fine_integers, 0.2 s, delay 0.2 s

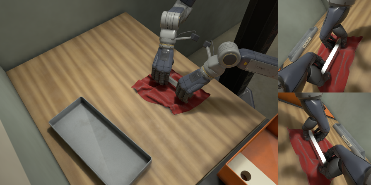R 504 -27 836, 0 1 -100, 79 61 0, 21, tips 19 30 124, 21 67 125, 4 65 125, -13 64 123, -28 64 110. L 493 85 837, -1 1 -100, -90 44 1, 14, tips 21 -33 123, 20 -66 125, 4 -58 123, -13 -59 121, -28 -61 110. Base. Camera 927 405 1574, -32 -49 -81, -80 60 -5
50404,-2667,83634,-13845,-28169,-80,2110,1859,2989,12405,2060,6659,12546,441,6538,12470,-1272,6414,12255,-2832,6432,11016,49280,8516,83690,16669,-26610,-116,1369,2067,-3345,12264,1988,-6597,12537,440,-5830,12303,-1251,-5918,12149,-2790,-6104,10960,0,0,0

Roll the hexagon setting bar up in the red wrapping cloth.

50317,-2703,83772,-13863,-28154,-69,4789,1443,1500,12449,2116,7730,12494,442,7564,12528,-1271,7670,12146,-2796,7896,10895,49280,8536,83795,16610,-26647,-116,4056,1655,-1660,12402,2080,-7935,12519,393,-7380,12430,-1251,-7694,12148,-2891,-7912,10960,3,1,0
